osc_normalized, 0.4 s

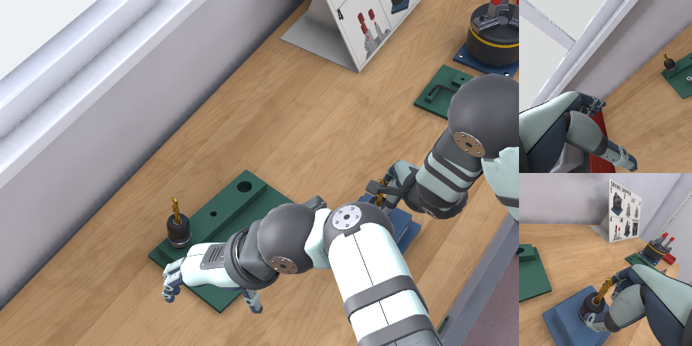R 390 -406 113, 41 6 -91, 13 -99 0, 32, tips 13 9 104, 12 70 105, 5 36 62, -9 34 55. L 509 -18 347, 0 0 -100, -100 0 0, 81, tips 13 10 103, 18 -89 104, 3 -89 105, -11 -90 102. Base. Camera 258 470 1229, 23 -59 -77, -94 -35 -1

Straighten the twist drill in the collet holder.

[0.009, -0.007, 0.123, -0.006, 0.076, 0.001, 0.22, 0.000, 0.000, 0.000, 0.000, 0.000, 0.000, 0.000, 0.000, 0.000, 0.000, 0.000, 0.000, 0.000, 0.000, 0.000, 0.000, 0.000, 0.000, -1.00, 0.000, 0.000, 0.000, 0.000, 0.000, 0.000, 0.000, 0.000, 0.000, 0.000, 0.000, 0.000, 0.000, 0.000, 0.000]
